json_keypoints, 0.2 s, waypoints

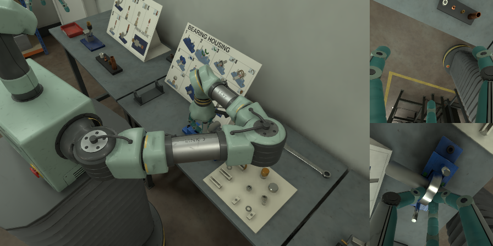R 420 -242 80, 3 -1 -100, -98 20 -4, 9, tips 0 -20 147, 5 7 143, -6 7 143. L 379 554 324, 0 0 -100, 65 -76 0, 142, tips 0 82 147, 71 -41 147, -71 -41 147. Base. Camera -93 -565 792, 52 41 -75, 62 -78 0
{"right": {"points": [416.1, -240.4, 199.9, 434.7, -244.7, 80.6, 405.9, -238.9, 79.5], "thumb": [0.0, -19.6, 146.7], "index": [5.3, 7.5, 142.8], "middle": [-5.8, 7.5, 142.7]}, "left": {"points": [379.4, 554.5, 444.3, 431.8, 492.6, 324.4, 326.5, 615.8, 324.3], "thumb": [0.0, 82.0, 146.6], "index": [71.1, -41.0, 146.5], "middle": [-71.1, -41.0, 146.5]}, "base": [0.0, 0.0, 0.000]}

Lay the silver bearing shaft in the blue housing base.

{"right": {"points": [413.9, -241.0, 196.8, 428.2, -244.5, 77.3, 408.6, -240.5, 76.5], "thumb": [0.0, 3.2, 134.6], "index": [-10.2, -6.0, 129.3], "middle": [9.7, -5.9, 129.3]}, "left": {"points": [378.8, 554.8, 444.5, 431.3, 492.8, 324.6, 325.9, 616.0, 324.4]}, "base": [0.0, -0.1, 0.000]}
